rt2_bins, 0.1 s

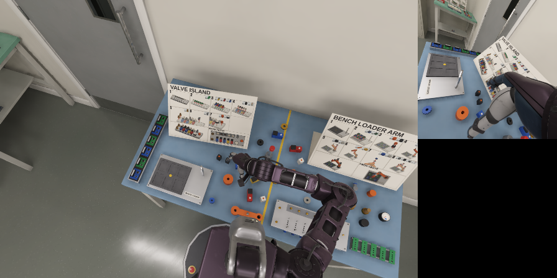R 379 69 1061, -14 11 -98, 71 71 -2, 81, tips 13 -11 103, 20 89 104, 5 90 105, -8 34 56, -18 33 50. Base. Camera 50 49 2076, 38 15 -91, 29 -96 -3

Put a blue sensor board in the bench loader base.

0 127 132 127 123 122 132 0 128 128 128 128 128 128 128 128 128 128 128 128 128 128 128 128 128 128
